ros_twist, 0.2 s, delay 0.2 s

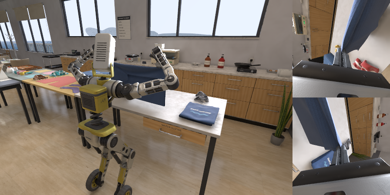R 443 -303 1216, 73 1 -68, 68 1 73, 3. L 438 321 1216, 73 1 -68, -68 -1 -73, 4. Base. Camera -725 -810 1448, 80 47 -37, 51 -86 1

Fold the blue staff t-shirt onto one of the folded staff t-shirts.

right_twist: {linear: {x: -0.086, y: -0.005, z: 0.118}, angular: {x: 0.03, y: -0.39, z: -0.01}}
right_gripper: {position: 0.001}
left_twist: {linear: {x: -0.085, y: -0.006, z: 0.119}, angular: {x: 0.00, y: -0.36, z: 0.00}}
left_gripper: {position: 0.001}
cmd_vel: {linear: {x: 0.000, y: 0.000}, angular: {z: 0.00}}
